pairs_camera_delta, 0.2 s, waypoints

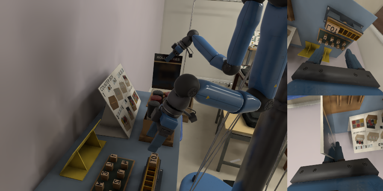R 162 -248 1316, -68 61 41, -15 43 -89, 6. L 29 154 655, -45 81 38, 3 44 -90, 68. Camera 626, 6 -90 -44

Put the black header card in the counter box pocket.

R: position x=-26 y=-2 z=-42 rotation rx=-0.1 ry=-6.4 rz=-2.9 grip=-6 | L: position x=+0 y=+0 z=+0
